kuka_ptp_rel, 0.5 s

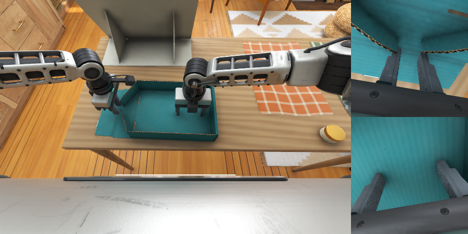R joints 68 23 -102 96 -113 73 -99, 380 -55 15, 0 0 -100, -3 -100 0, 79. L joints 71 50 -101 105 70 -69 -33, 391 218 33, 0 0 -100, -100 4 0, 26. Torso joints 451. Base. Head 0 63. Camera 101 0 524, 45 0 -89, 0 -100 0

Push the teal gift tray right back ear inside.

R: PTP_REL {A1 0.06, A2 0.03, A3 0.02, A4 0.10, A5 0.02, A6 0.07, A7 0.04}
R: GRIP(79.6)
L: PTP_REL {A1 -0.84, A2 -7.68, A3 -0.26, A4 -1.21, A5 -1.71, A6 -1.22, A7 6.85}
